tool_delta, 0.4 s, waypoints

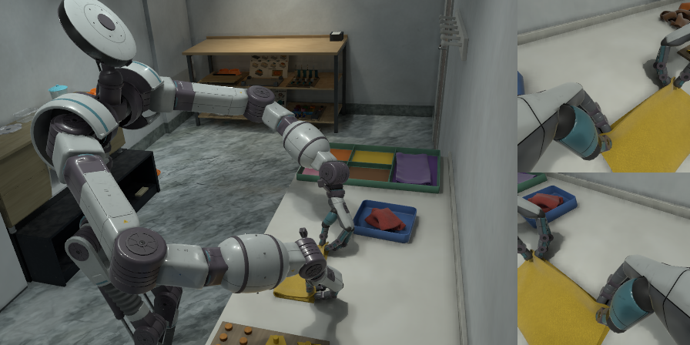R 99 990 1132, -37 82 44, 92 38 6, 5, tips 21 45 153, 30 71 154, 6 71 154. L 166 989 1361, -55 82 -17, -74 -38 55, 4, tips 21 -45 153, 30 -69 154, 6 -71 154. Base. Camera 1024, -3 45 89, 100 7 0

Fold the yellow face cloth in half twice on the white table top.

R501500500500500500506t500496500i500504500m500504500 L500499499500500500507t500504500i500494501m500496501 B500500500
